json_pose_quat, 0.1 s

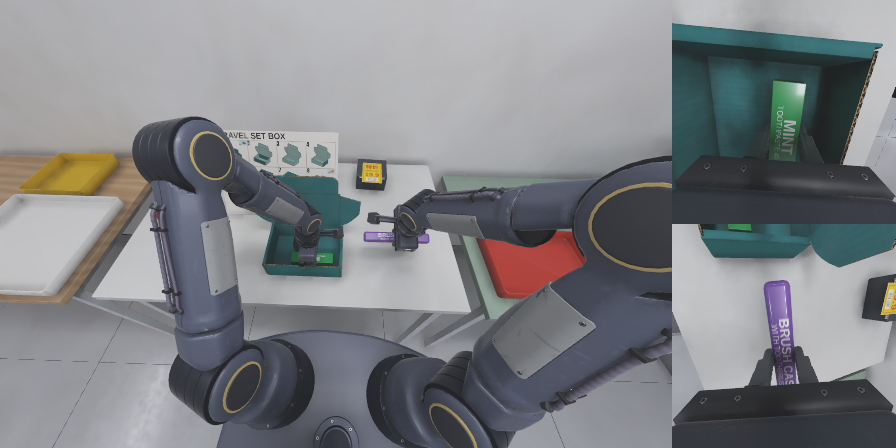R 436 -129 139, 34 2 -94, 94 6 34, 29. L 403 122 19, 0 0 -100, -100 -6 0, 35. Base. Camera 46 7 710, 59 6 -80, 10 -99 0
{"right": {"position": [0.436, -0.129, 0.139], "rotation": [0.117, 0.676, 0.717, 0.125], "gripper": 0.029}, "left": {"position": [0.403, 0.122, 0.019], "rotation": [0.000, 0.727, -0.687, 0.002], "gripper": 0.035}, "base": [0.000, 0.000, 0.000]}

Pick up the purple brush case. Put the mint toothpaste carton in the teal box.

{"right": {"rotation": [0.117, 0.675, 0.718, 0.125], "gripper": 0.019}, "left": {"position": [0.403, 0.122, 0.020], "gripper": 0.045}}
